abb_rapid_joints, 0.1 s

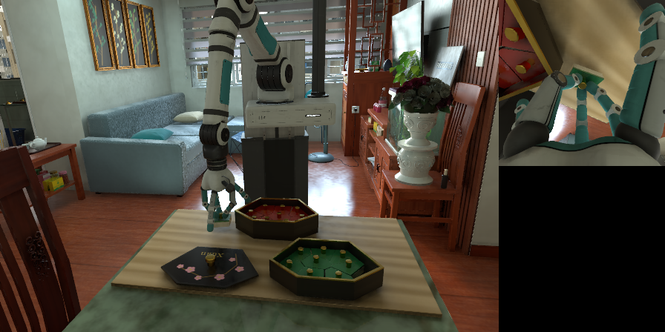R joints 27 42 122 0 17 90, 432 -188 63, -1 0 -100, -46 -89 0, 11, tips 0 -13 147, 104 -34 136, 8 11 147, -8 11 147, -106 -34 135. Torso joints 719. Base. Camera 1360 -49 514, -95 -5 -31, -3 100 -5
MoveAbsJ [26.9,42.0,121.6,0.4,16.7,90.2], vmax, fine, tool0;
g_MoveTo 10.7;
Set_thumb [0.0,-12.6,147.1];
Set_index [104.3,-33.9,135.6];
Set_middle [8.5,11.3,146.8];
Set_ring [-8.0,10.6,147.1];
Set_little [-105.8,-34.5,135.0];
Set_torso [718.6];
Set_base [0.0,0.0,0.0];

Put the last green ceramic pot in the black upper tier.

MoveAbsJ [26.7,36.8,123.2,0.3,20.3,90.5], vmax, fine, tool0;
g_MoveTo 0.0;
Set_thumb [0.0,-8.8,145.1];
Set_index [103.0,-33.6,136.4];
Set_middle [5.8,8.6,144.9];
Set_ring [-5.3,7.7,145.1];
Set_little [-102.3,-33.0,137.9];
Set_base [-0.1,-0.1,0.0];
